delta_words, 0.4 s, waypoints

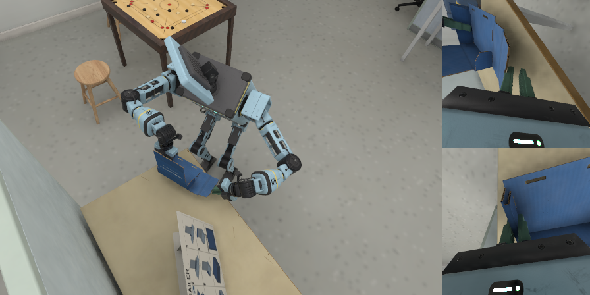R -231 1338 788, -10 98 -14, 85 1 -52, 9. L 16 1356 636, -73 64 24, 55 76 -33, 13. Base. Camera 2251, 3 83 55, 100 -4 0

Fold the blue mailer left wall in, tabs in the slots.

R right 1 down 22 near 1 tipaway 0 close 9 L left 5 up 3 away 3 tipnear 1 tipright 1 open 9 B500500500
